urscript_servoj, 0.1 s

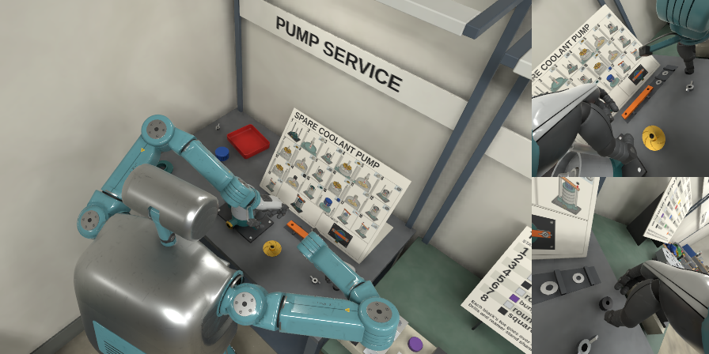R joints 130 76 -129 139 -120 104 -43, 387 -400 44, 0 0 -100, 25 -97 0, 44, tips 15 18 124, 24 76 126, 7 77 125. L joints 131 0 -102 108 75 -61 91, 419 -136 146, -4 -9 -100, -88 48 0, 31, tips 16 -14 111, 16 -76 108, 6 -44 74. Torso joints 201. Base. Camera -255 -453 1240, 58 30 -76, 48 -88 3
servoj([2.2618, 1.3243, -2.2466, 2.4300, -2.1028, 1.8225, -0.7448]) # right
rq_move(139) # right
set_thumb([0.015, 0.018, 0.124]) # right
set_index([0.024, 0.076, 0.126]) # right
set_middle([0.007, 0.077, 0.125]) # right
servoj([2.2876, 0.0000, -1.7726, 1.8860, 1.3083, -1.0571, 1.5859]) # left
rq_move(173) # left
set_thumb([0.016, -0.014, 0.111]) # left
set_index([0.016, -0.076, 0.108]) # left
set_middle([0.006, -0.044, 0.074]) # left
set_torso([0.201])
set_base([0.000, 0.000, 0.0000])

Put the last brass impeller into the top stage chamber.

servoj([2.2663, 1.3251, -2.2443, 2.4318, -2.0989, 1.8260, -0.7462]) # right
set_thumb([0.015, 0.017, 0.124]) # right
servoj([2.1520, -0.0292, -1.8151, 1.8964, 1.1394, -1.0547, 1.6571]) # left
rq_move(171) # left
set_thumb([0.016, -0.014, 0.109]) # left
set_index([0.016, -0.077, 0.107]) # left
set_middle([0.006, -0.044, 0.075]) # left
set_torso([0.200])
set_base([0.000, 0.000, -0.0002])
